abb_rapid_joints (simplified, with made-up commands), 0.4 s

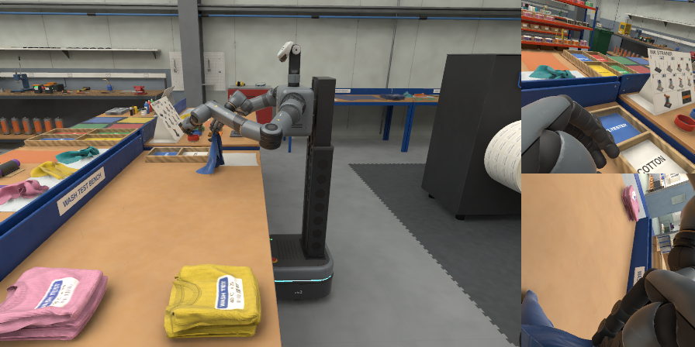R joints 56 44 -60 137 32 -77 12, 470 43 215, 54 -15 -83, 27 96 0, 0, tips 15 42 124, 24 48 124, 6 52 126, -13 48 121. L joints 31 67 -22 115 102 -49 33, 562 121 246, -22 -73 -64, -94 33 -5, 23, tips 17 -27 124, 25 -66 125, 6 -67 125, -14 -67 121. Torso joints 649. Base. Camera 299 1761 606, -4 -94 -35, -100 4 1
T_ROB_R: MoveAbsJ [55.6,44.3,-60.5,136.9,31.8,-76.6,11.6], v10, fine, tool0;
T_ROB_R: g_MoveTo 0.0;
T_ROB_R: Set_thumb [14.8,42.2,123.5];
T_ROB_R: Set_index [23.6,48.5,124.2];
T_ROB_R: Set_middle [5.6,51.5,125.8];
T_ROB_R: Set_ring [-12.6,48.0,121.2];
T_ROB_L: MoveAbsJ [30.8,67.2,-21.7,115.4,102.4,-48.6,33.2], v10, fine, tool0;
T_ROB_L: g_MoveTo 23.0;
T_ROB_L: Set_thumb [16.7,-27.0,123.7];
T_ROB_L: Set_index [25.3,-66.4,124.9];
T_ROB_L: Set_middle [5.6,-66.6,124.6];
T_ROB_L: Set_ring [-14.4,-67.1,121.0];
Set_torso [649.2];
Set_base [0.0,0.0,0.0];

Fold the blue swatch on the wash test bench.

T_ROB_R: MoveAbsJ [56.3,43.5,-54.1,136.1,40.6,-80.1,16.3], v80, fine, tool0;
T_ROB_R: Set_thumb [21.5,75.7,105.3];
T_ROB_R: Set_index [21.8,28.8,114.0];
T_ROB_R: Set_middle [5.6,38.3,118.5];
T_ROB_R: Set_ring [-13.1,47.7,121.2];
T_ROB_L: MoveAbsJ [28.2,69.6,-16.0,113.3,108.4,-52.4,28.6], v100, fine, tool0;
T_ROB_L: g_MoveTo 35.7;
T_ROB_L: Set_thumb [16.7,-20.5,123.7];
T_ROB_L: Set_index [26.0,-73.0,124.9];
T_ROB_L: Set_middle [5.6,-74.0,124.7];
T_ROB_L: Set_ring [-15.2,-74.3,121.1];
Set_base [0.1,0.0,0.0];
